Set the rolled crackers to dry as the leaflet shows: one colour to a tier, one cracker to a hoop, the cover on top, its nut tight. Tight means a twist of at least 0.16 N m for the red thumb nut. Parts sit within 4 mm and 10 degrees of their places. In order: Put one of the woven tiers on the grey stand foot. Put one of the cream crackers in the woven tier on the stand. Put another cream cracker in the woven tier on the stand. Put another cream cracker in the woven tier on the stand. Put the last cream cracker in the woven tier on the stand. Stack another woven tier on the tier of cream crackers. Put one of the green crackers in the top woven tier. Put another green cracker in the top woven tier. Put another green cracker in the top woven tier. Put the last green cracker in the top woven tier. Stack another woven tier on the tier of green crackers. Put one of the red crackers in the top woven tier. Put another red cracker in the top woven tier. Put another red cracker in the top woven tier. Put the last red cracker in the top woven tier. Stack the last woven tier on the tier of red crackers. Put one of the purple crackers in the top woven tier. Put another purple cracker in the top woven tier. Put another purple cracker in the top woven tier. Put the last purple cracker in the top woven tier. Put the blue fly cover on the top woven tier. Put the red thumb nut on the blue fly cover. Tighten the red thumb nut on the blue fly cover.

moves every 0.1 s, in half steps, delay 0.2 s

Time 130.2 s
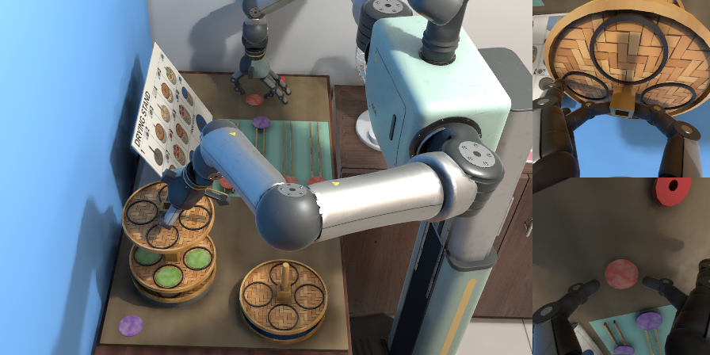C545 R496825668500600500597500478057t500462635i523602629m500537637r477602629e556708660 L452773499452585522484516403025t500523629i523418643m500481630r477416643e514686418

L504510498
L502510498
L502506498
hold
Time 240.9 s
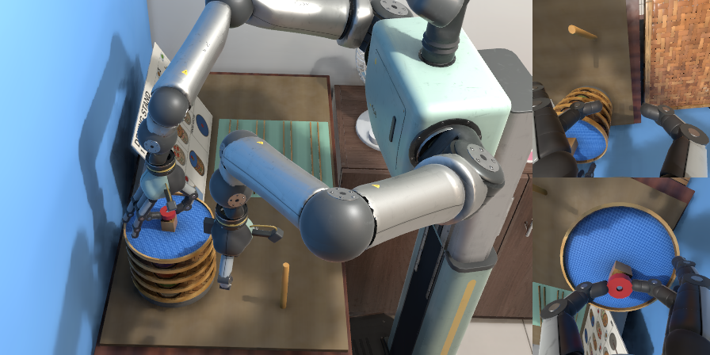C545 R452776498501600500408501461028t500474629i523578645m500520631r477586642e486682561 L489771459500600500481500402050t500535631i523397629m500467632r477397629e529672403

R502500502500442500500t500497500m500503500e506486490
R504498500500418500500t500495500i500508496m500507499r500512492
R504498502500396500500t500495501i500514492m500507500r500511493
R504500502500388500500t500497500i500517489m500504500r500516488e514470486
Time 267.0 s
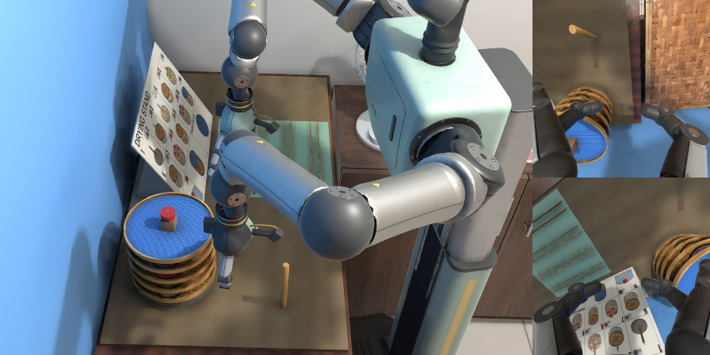C545 R490770541500600500460500409052t500464632i523602629m500534633r477602629e497670609 L489771459500600500480500402050t500535631i523397629m500467632r477397629e529672404

done
